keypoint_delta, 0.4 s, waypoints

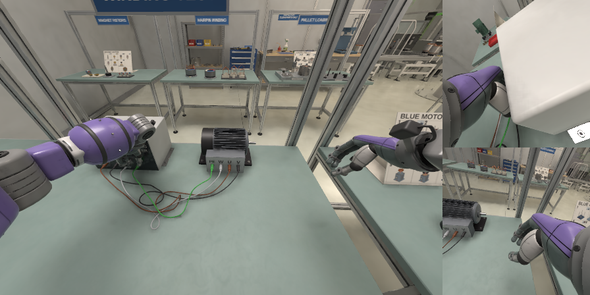R 296 280 268, -34 93 15, 39 0 92, 23, tips 15 28 124, 24 66 125, 6 66 125, -10 40 66. L -369 447 445, 0 100 5, 100 0 0, 22, tips 15 -28 124, 24 -65 125, 6 -66 125, -10 -41 64. Base. Camera 523, 0 63 78, 100 0 0

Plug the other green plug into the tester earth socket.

R500500500502500504498500496t500500500r500500500 L506448440512499503506499529t500501500i500499500m500499500r500501501 B500500500
